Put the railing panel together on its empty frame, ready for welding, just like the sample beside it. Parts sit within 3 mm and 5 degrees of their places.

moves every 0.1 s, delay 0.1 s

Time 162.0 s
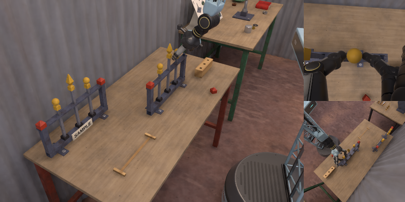C538 R538682589454583532553497584038t500468676i530614666m500529678r470614666e598513553

R502477499500501500500
R510471497500502500500i500503497r500502498
R520474494500504500500t500499500i500502498m500502500r500504496
R532495491500507500500t500495500m500506500e504489486
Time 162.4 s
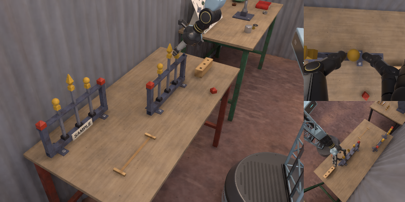C538 R540674588455583532555497584037t500468676i530623659m500529678r470621660e603506549

R541517489500510499500i500504496e491504493
R543529488500513499500r500503497e483515499
R544531488500515500500e478520502
R543532488501515500500
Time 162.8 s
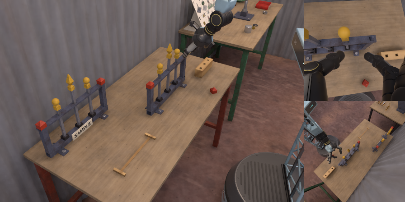C538 R556678584460583538566497575047t500464676i530622659m500534678r470621660e602506546

R541534488501515499500i500504496
R539536489500516499500r500503497
R538538489500516500500i500503497
R536540489500515500500
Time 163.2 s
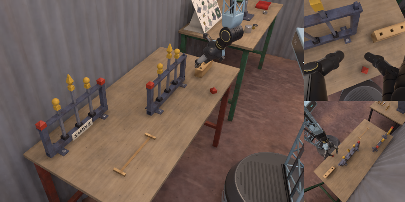C538 R574692579470583546581497558048t500463676i530622659m500535678r470620661e591518549

R534541490500513499500r500503497
R532540491501512499500
R529538492501510500500r500503497e480549510
R523533493500507500500i500503497r500503497
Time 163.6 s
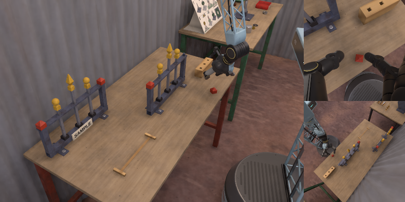C538 R590709575480583552592497540048t500463676i530621660m500535678r470618663e581539556

R519527495500504499500r500503497
R514520497
R509515497i500503497r500505496
R505508498
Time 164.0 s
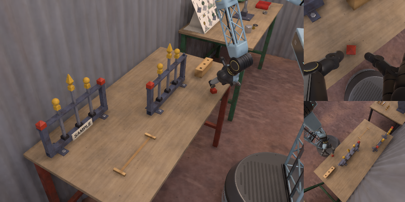C538 R598721573485583553594496533048t500463676i530620661m500535678r470616665e576555560

hold
Ri500503497r500505496
Rr500505496
R498500501i500503497
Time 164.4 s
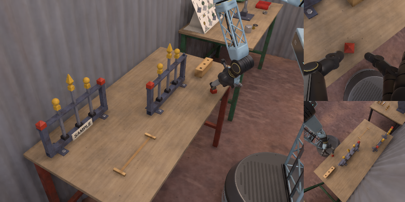C538 R599723572485583553594496533048t500463676i530619662m500535678r470621660e576558561

R493504507500501501500i500503497
R488509512500502501500i500503497r500502498
R487517513
R490522509499501500500t500502500i500509492m500497500r500502498
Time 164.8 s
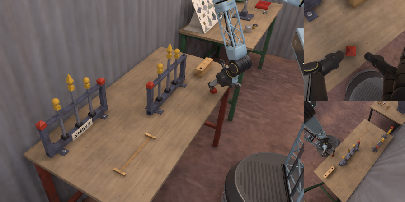C538 R597725575485583554595497532048t500463676i530616664m500535678r470623659e576559561

R495521505500501500500t500503499i500509493m500495499r500501499
R499515502t500507498i500505496m500489497r500499501
R500507500t500502500i500505495m500497500r500502498
Rt500500501m500503501r500503497
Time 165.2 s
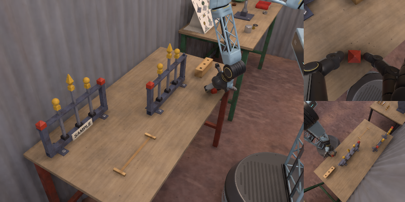C538 R594734578485583554595497531040t500466675i530622660m500529677r470622660e575566563

Rm500501501
R501503500t500503501m500496501
Rt500504500m500495500
Rm500495500
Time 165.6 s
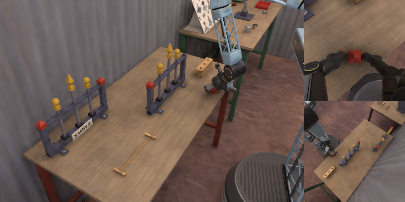C538 R594734578484583554595498531038t500467675i530624657m500529678r470621660e575566564

Rt500504500m500494500
Rm500499500
Rm500501500
Rt500505500
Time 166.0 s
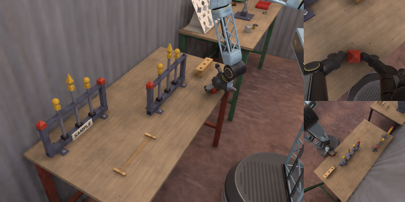C538 R593734578484583554595498531032t500468676i530624657m500523678r470621660e575566564

hold
hold
Rt500505500
hold
Rt500506500
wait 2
Rt500507500
Rt500507499
Rt500507499
Rt500507499
hold
Rt500507500
Rt500503499m500497499r500503497
Rt500506498i500497503m500491498r500501499
Rt500511496i500494505m500485495r500498502
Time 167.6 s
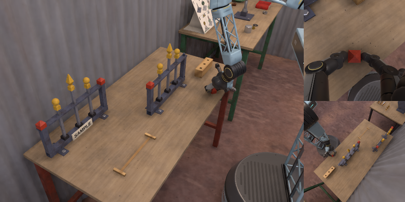C538 R593734577484583554595499531028t500473677i530624657m500524678r470621660e575566564

Rt500513496i500493506m500483494r500494505
Rt500513496i500492506r500492506
R503502501t500513496i500492506r500492506
R503497501i500492506r500494504
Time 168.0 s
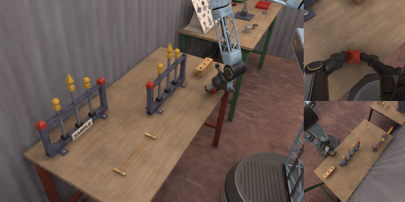C538 R593734577484583554595498531025t500473676i530616664m500521677r470614666e575566564

R502492500i500492505r500494504
R500484500t500511497i500492505m500487496r500495503e499480492
R500481500t500507498i500492505m500492498r500494503
R500487500i500492505m500493498
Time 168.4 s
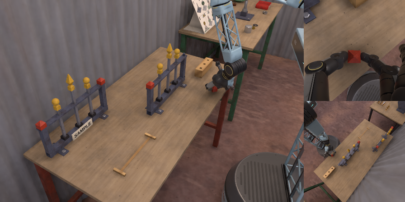C538 R594729578485583554595497531025t500474676i530606670m500522678r470607671e576562563

R500495500t500507498i500492504m500490497r500495503
Rt500508498i500494503m500488496r500494503
Rt500510497i500495502m500486495
R499498501t500511497m500483494
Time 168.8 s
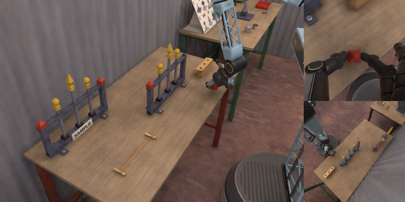C538 R594727578485583554595497531025t500475676i530598675m500523678r470600674e576559561

R493492505500498500500t500512496m500482493r500497501
R486484510500496500500i500499501r500497501
R479475516500492500500t500511496
R473468520500488500500
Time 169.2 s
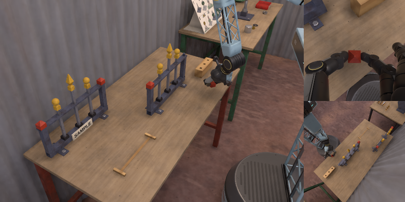C538 R590722581483583553594497535024t500475676i530596676m500523678r470595676e577554561

R469464522500485500500
R468462524500482500500
R469462525500481500500
R469462525500481500500
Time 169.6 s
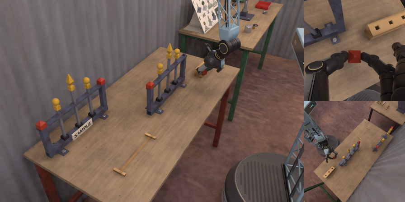C538 R576707590471583548582496556024t500475676i530595677m500523678r470595676e585536560

R468463525500481500500
R468463524499482500500
R470465523499485500500
R471468522500487500500e526478505
